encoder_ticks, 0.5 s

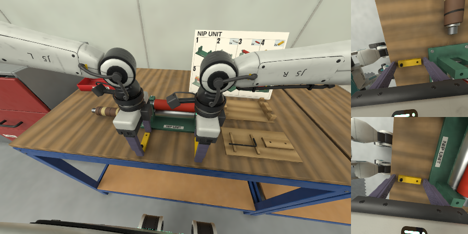R joints 109 23 -101 111 -75 81 -3, 370 -49 19, 0 0 -100, 100 -1 0, 90. L joints 123 37 -118 120 -70 72 163, 372 142 18, 0 0 -100, 100 -1 0, 89. Torso joints 206. Base. Head 6 46. Camera 150 8 376, 69 7 -72, 10 -100 0
3284,2307,901,3316,1195,2970,2010,90,3451,2464,700,3410,1257,2863,3897,89,206,0,0,2048,2112,2568

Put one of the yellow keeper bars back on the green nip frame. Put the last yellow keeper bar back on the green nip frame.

3281,2307,898,3317,1190,2967,2010,60,3448,2464,697,3412,1251,2859,3898,60,206,0,0,2048,2112,2568
